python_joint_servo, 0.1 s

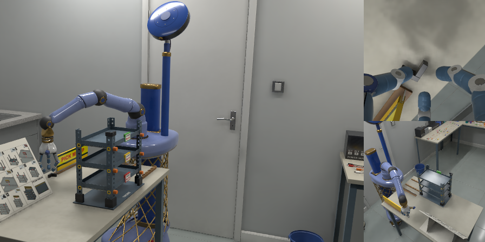R joints 16 64 -17 55 17 63 52, 628 -244 50, 0 0 -100, 11 -99 0, 36, tips 0 -26 146, 22 13 147, -22 13 147. Torso joints 588. Base. Camera 2270 1067 738, -93 -32 -20, -33 94 3
arm.servo_j([0.271, 1.111, -0.301, 0.969, 0.304, 1.099, 0.907])
arm.gripper.move(0.036)
arm.move_thumb(0.000, -0.026, 0.146)
arm.move_index(0.022, 0.013, 0.147)
arm.move_middle(-0.022, 0.013, 0.147)
torso.move(0.588)
base.move(0.000, 0.000, 0.000)

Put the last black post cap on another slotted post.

arm.servo_j([0.271, 1.125, -0.299, 0.984, 0.309, 1.071, 0.910])
